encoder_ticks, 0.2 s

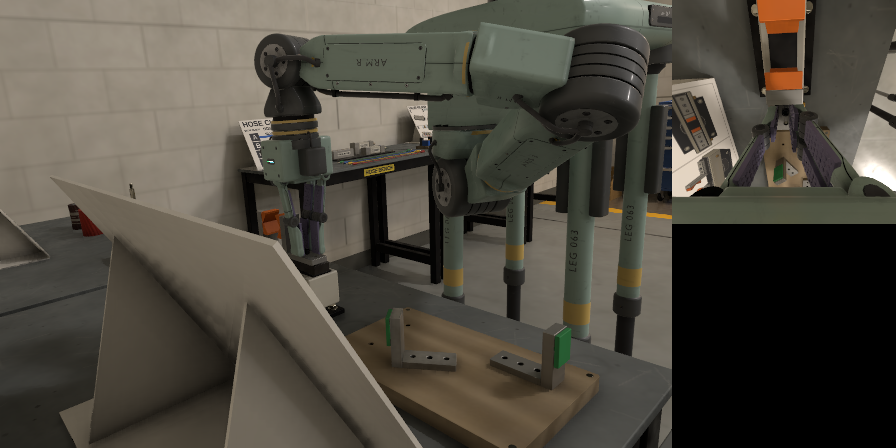R joints -64 113 65 123 57 96 25, 569 -33 128, 0 0 -100, -100 1 0, 14. Torso joints 593. Base. Camera 934 523 315, -59 -77 -24, -78 62 -7
1318,3335,2790,3451,2700,3143,2327,14,593,0,0,2048

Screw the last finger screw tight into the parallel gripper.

1318,3337,2792,3450,2700,3142,2321,14,593,0,0,2048
